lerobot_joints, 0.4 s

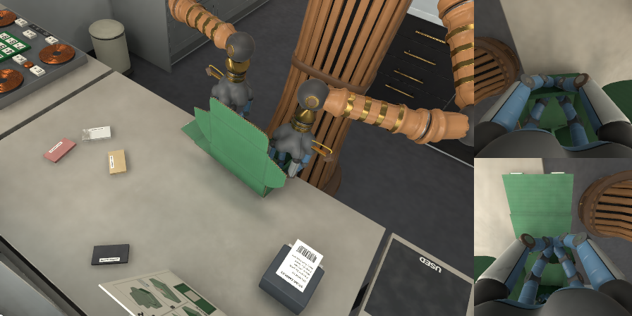R joints 50 63 -104 122 56 -93 -53, 534 -132 65, 7 -1 -100, -60 80 -5, 1, tips 0 -9 177, 11 0 174, 2 11 175, -9 1 176. L joints 47 62 -102 116 50 -89 -72, 598 124 58, 18 1 -98, 78 61 15, 9, tips 0 15 177, 12 2 177, -2 -14 177, -15 -2 176. Torso joints 464. Base. Camera 1225 288 871, -56 -29 -78, -57 82 10
{"right_j1.pos": 50.0, "right_j2.pos": 62.8, "right_j3.pos": -104.3, "right_j4.pos": 121.5, "right_j5.pos": 55.6, "right_j6.pos": -92.5, "right_j7.pos": -53.3, "right_grip.pos": 1, "right_thumb_x.pos": 0.0, "right_thumb_y.pos": -9.4, "right_thumb_z.pos": 176.7, "right_index_x.pos": 11.2, "right_index_y.pos": 0.3, "right_index_z.pos": 174.3, "right_middle_x.pos": 1.5, "right_middle_y.pos": 11.4, "right_middle_z.pos": 175.1, "right_ring_x.pos": -8.6, "right_ring_y.pos": 1.4, "right_ring_z.pos": 176.4, "left_j1.pos": 47.2, "left_j2.pos": 62.1, "left_j3.pos": -102.2, "left_j4.pos": 115.6, "left_j5.pos": 49.8, "left_j6.pos": -89.1, "left_j7.pos": -71.8, "left_grip.pos": 5, "left_thumb_x.pos": 0.0, "left_thumb_y.pos": 14.7, "left_thumb_z.pos": 177.4, "left_index_x.pos": 12.5, "left_index_y.pos": 2.3, "left_index_z.pos": 176.6, "left_middle_x.pos": -2.5, "left_middle_y.pos": -14.3, "left_middle_z.pos": 176.8, "left_ring_x.pos": -15.1, "left_ring_y.pos": -1.7, "left_ring_z.pos": 176.3, "t1.pos": 463.8, "forward.pos": 0.0, "left.pos": 0.0, "turn_left.pos": 0.0}

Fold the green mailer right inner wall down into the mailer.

{"right_j1.pos": 42.2, "right_j2.pos": 61.7, "right_j3.pos": -98.6, "right_j4.pos": 113.3, "right_j5.pos": 63.5, "right_j6.pos": -94.2, "right_j7.pos": -55.0, "right_grip.pos": 0, "right_thumb_x.pos": 0.0, "right_thumb_y.pos": 1.3, "right_thumb_z.pos": 170.8, "right_index_x.pos": -0.3, "right_index_y.pos": 0.3, "right_index_z.pos": 167.4, "right_middle_x.pos": 0.5, "right_middle_y.pos": -1.6, "right_middle_z.pos": 167.1, "right_ring_x.pos": 7.8, "right_ring_y.pos": 0.5, "right_ring_z.pos": 166.4, "left_j1.pos": 47.2, "left_j2.pos": 61.9, "left_j3.pos": -102.5, "left_j4.pos": 115.3, "left_j5.pos": 49.6, "left_j6.pos": -88.8, "left_j7.pos": -71.9, "left_grip.pos": 0, "left_thumb_x.pos": -2.0, "left_thumb_y.pos": -6.3, "left_thumb_z.pos": 163.5, "left_index_x.pos": -11.5, "left_index_y.pos": -13.1, "left_index_z.pos": 159.6, "left_middle_x.pos": 11.5, "left_middle_y.pos": 11.7, "left_middle_z.pos": 158.8, "left_ring_x.pos": 9.9, "left_ring_y.pos": 15.2, "left_ring_z.pos": 158.4, "t1.pos": 463.4, "forward.pos": 0.0, "left.pos": -0.1, "turn_left.pos": 0.0}
